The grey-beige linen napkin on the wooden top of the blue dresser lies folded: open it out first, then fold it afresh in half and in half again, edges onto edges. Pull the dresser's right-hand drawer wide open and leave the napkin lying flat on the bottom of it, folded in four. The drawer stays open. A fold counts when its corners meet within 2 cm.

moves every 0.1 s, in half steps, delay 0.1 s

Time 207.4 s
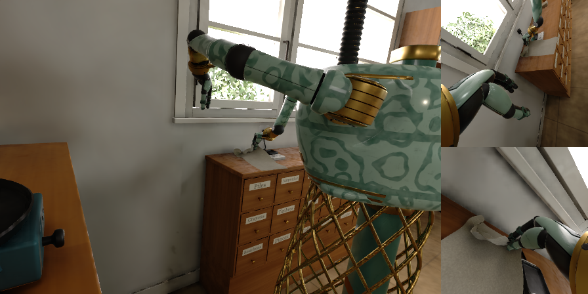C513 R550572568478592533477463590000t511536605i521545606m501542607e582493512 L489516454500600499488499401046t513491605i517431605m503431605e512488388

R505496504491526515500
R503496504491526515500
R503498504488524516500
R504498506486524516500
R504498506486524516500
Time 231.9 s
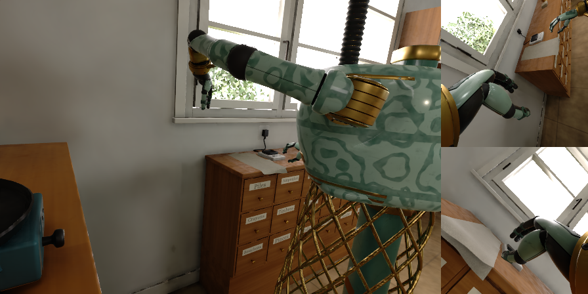C513 R582571523451567556456425550033t512517604i517562606m503563605e626507492 L489516454500600499488499401046t513491605i517431605m503431605e512488388

R513516491
R507510494
hold
hold
hold
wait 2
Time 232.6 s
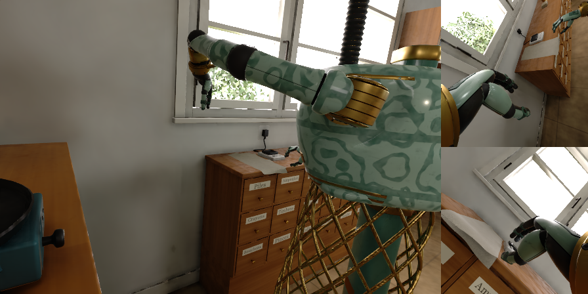C513 R583574522451567556456426550034t512516604i517562606m503563605e627510491 L489516454500600499488499401046t513491605i517431605m503431605e512488388

R501500498
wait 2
R491524500
R480546504500502500500
R482534509
R488512512
R490504511
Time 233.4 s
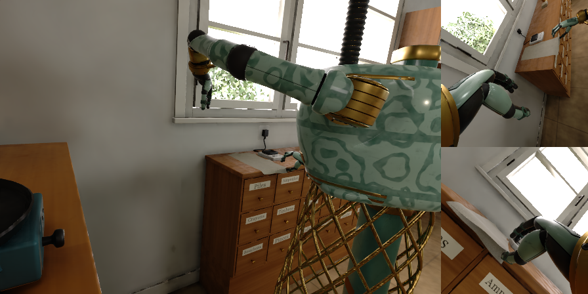C513 R580580524451567556457426551034t512516604i517562606m503563605e626517490 L489516454500600499488499401046t513491605i517431605m503431605e512488389

R493500510
R495494506
R497490501
R501492498
hold
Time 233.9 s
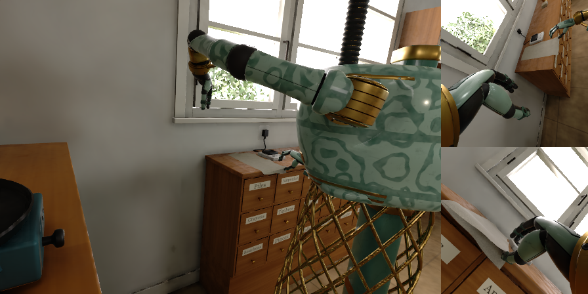C513 R578580526452567556456426551034t512516604i517562606m503563605e624516492 L489516454500600499488499401046t513491605i517431605m503431605e512488388

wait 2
R502500496t500505500i500493499m500496500
R504500495
R504500495m500496500
R504502495t500504500i500496500m500496500
Rt500504500i500497500m500496500
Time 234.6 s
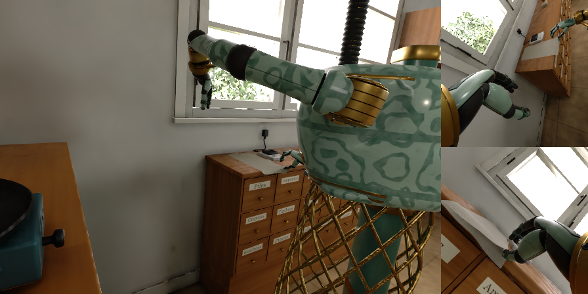C513 R579580525452567556456426551024t513520604i517555605m503559605e625516492 L489516454500600499488499401046t513491605i517431605m503431605e512488388

R504502495i500497500m500496500
Rt500504500i500496500m500496500
R504500495t500504500i500496500m500496500
R504500495t500504500i500496500m500496500
R504502495t500504500i500496500m500495500
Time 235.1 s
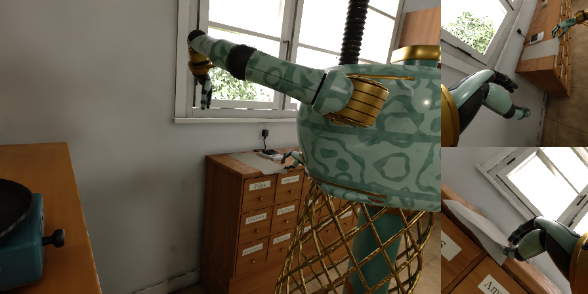C513 R579580525452567556456426551013t513526604i517550605m504553605e625517491 L489516454500600499488499401046t513491605i517431605m503431605e512488388

R503502495t500504500i500496500m500495500
Rt500504500i500496500m500495500
R502500496t500504500i500496500m500495500
Rt500504500i500495500m500495500
Rt500504500i500495500m500495500
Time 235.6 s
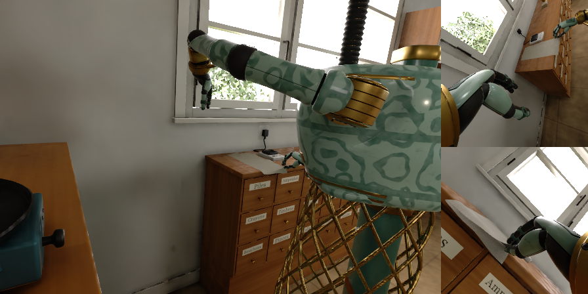C513 R580581524452567556456426551002t513531604i517545605m504546605e625517491 L489516454500600499488499401046t513491605i517431605m503431605e512488388

Rt500505500i500495499m500495500
Rt500506500i500494498m500495500
Rm500495499
Rt501511497i500493498m500496498
Rt501519493i499489495m501493496
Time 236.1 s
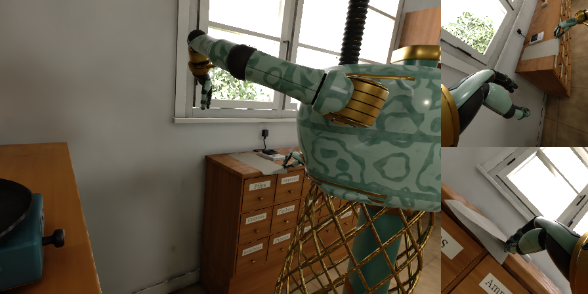C513 R580581524452567556456426551000t513530606i518541605m503542607e625517491 L489516454500600500488500401046t513491605i517431605m503431605e512488388

R503500499t502523491i498487494m501492496
Rt502523491
Rm500490495
hold
Rm501492496
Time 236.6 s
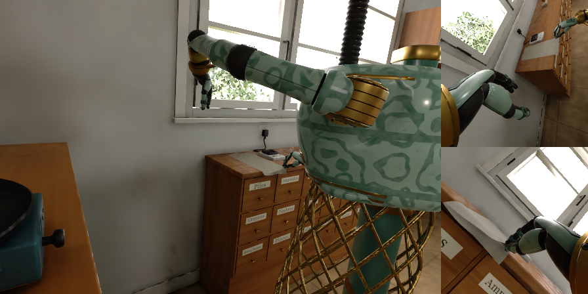C513 R580580524452567556456426551000t513532606i519540605m502541606e625517491 L489516454500600499488499401046t513491605i517431605m503431605e512488389

hold
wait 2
R501498498
R501486498
R501472498
R501468494e503474504
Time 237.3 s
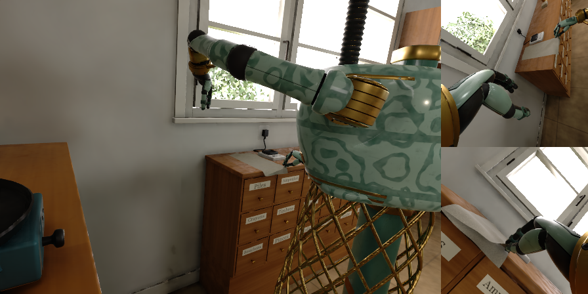C513 R580578524452567556456426551000t513533606i519541605m503540606e625516491 L489516454500600499488499401046t513491605i517431605m503431605e512488389

R502472492
R504474491
R503476493
R503486495
R502496496
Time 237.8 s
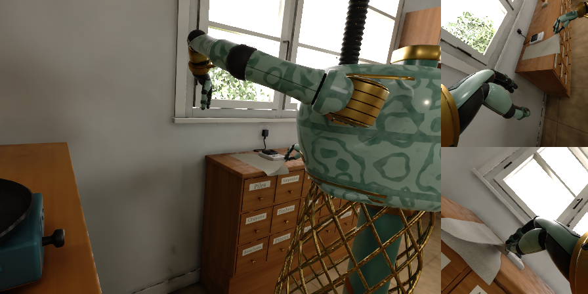C513 R580571523452567556456426551000t513533606i519541605m503540606e626508492 L489516454500600500488500401046t513491605i517431605m503431605e512488388

hold
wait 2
R506512496
R511524494
R512526493
R512528493
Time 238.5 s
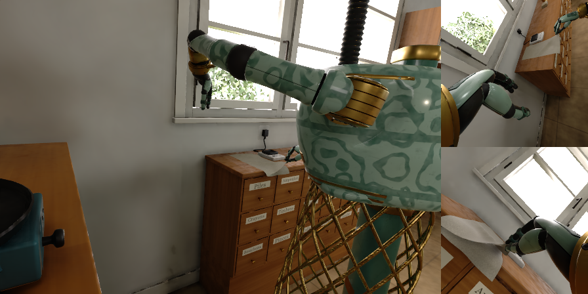C513 R581574522452567556456426551000t513533606i519540605m503540606e626510491 L489516454500600499488499401046t513491605i517431605m503431605e512488388

R511528494
R509524495
R508522497
R508518497
R504510495
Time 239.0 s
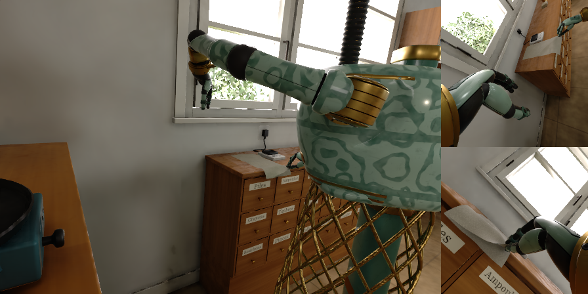C513 R584581521451567556457426551000t513533606i519540605m503540606e627517489 L489516454500600499488500401046t513491605i517431605m503431605e512488388

hold
R501500498
hold
Rt502520492
Rt501508497i499500499m501506500
Rt500483501i501523503m500526502
Rt500466499i502538501m499536501
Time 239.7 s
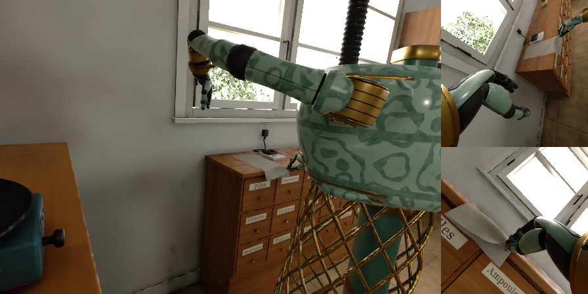C513 R584583521452567556456426551000t513533605i518541605m503540605e627518488 L489516454500600499488499401046t513491605i517431605m503431605e512488388

Rt501463499i500534500m501535499
Rt500475498i498524497
Ri498510498
Rm500504499
hold
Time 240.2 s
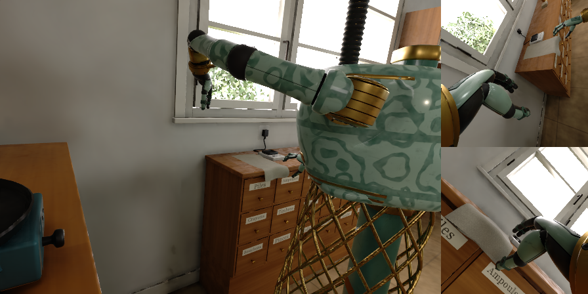C513 R584583521452567556456426551069t513498605i518580605m504580605e627518488 L489516454500600499488499401046t513491605i517431605m503431605e512488388

hold
hold
R504500495
R505500494
R507498490
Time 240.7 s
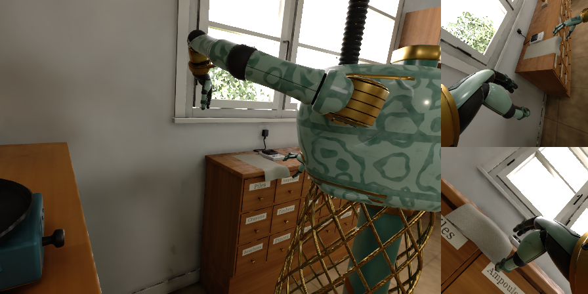C513 R585583521452567556456426551072t513497604i518582605m503582605e627518488 L489516454500600499488499401046t513491605i517431605m503431605e512488388

R506492487
R503470488
R496448494498500499500
R487440505492502494500e488430530
R478444514485504489500e478418534 Le502500505
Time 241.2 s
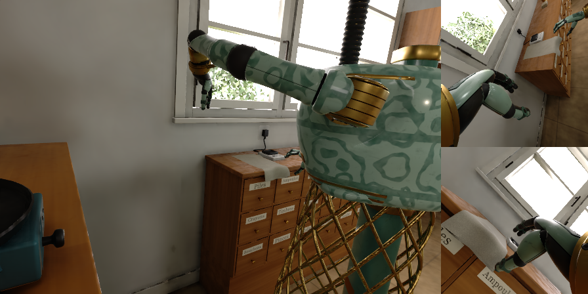C513 R585576519452568556456427552072t513497604i518582605m503582605e627512490 L489516454500600499488499401046t513491605i517431605m503431605e512488388

R467456524480504486500e467424533
R459468532478506485500e466430526
R457480535479506484500e470442517
R456490537477506483500e476458509
R455496541477506483500
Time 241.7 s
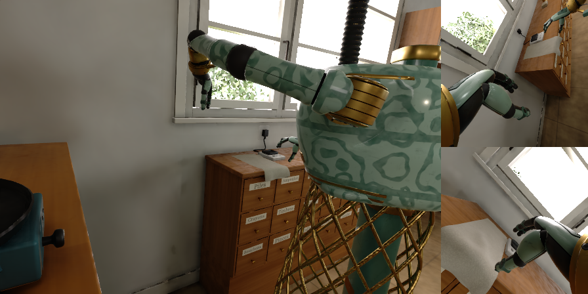C513 R576566526466584543450445567072t513497604i518582605m503582605e619491497 L489516454500600499488499401046t513491605i517431605m503431605e512488388

R456496543477506483500
R456496543477506483500
R455496545477506483500
R456498546478506485500
R456500546480506486500
